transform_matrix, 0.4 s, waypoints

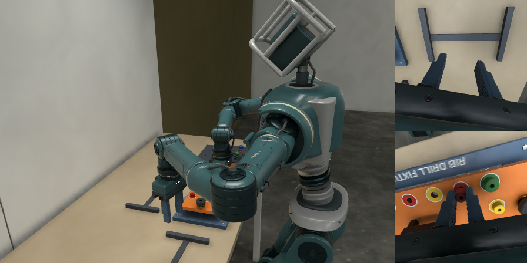R 285 38 87, -1 0 -100, -11 99 0, 16. L 304 366 167, 0 -1 -100, 12 99 0, 47. Base. Camera -129 1049 699, 42 -84 -34, -90 -44 -4
right matrix: -0.994 -0.113 -0.009 0.285 -0.113 0.994 -0.001 0.038 0.009 0.000 -1.000 0.087; gripper: 0.016
left matrix: -0.993 0.116 0.003 0.304 0.116 0.993 -0.005 0.366 -0.004 -0.005 -1.000 0.167; gripper: 0.047
base: 0.000 0.000 0.000

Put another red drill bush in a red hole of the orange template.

right matrix: -0.994 -0.113 -0.009 0.285 -0.113 0.994 -0.001 0.038 0.009 0.000 -1.000 0.079; gripper: 0.007
left matrix: -0.992 0.126 -0.001 0.304 0.126 0.992 0.001 0.366 0.001 0.001 -1.000 0.167
